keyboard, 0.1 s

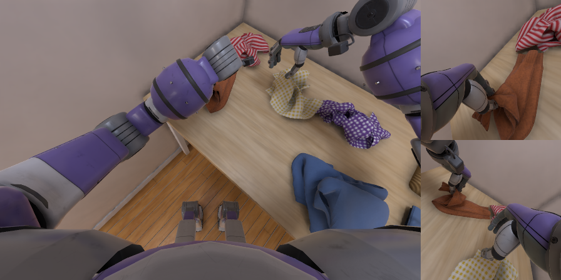R 220 356 379, 0 100 0, -65 0 76, 45, tips 15 17 125, 21 76 125, 4 77 125, -12 77 122. L -10 436 380, 0 100 0, 46 0 -89, 3, tips 15 -33 125, 22 -51 126, 3 -51 125, -12 -47 122. Base. Head 0 69. Camera 1297, 0 93 36, 100 0 0

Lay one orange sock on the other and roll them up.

R> x1 L> d4 f5 w3 x3
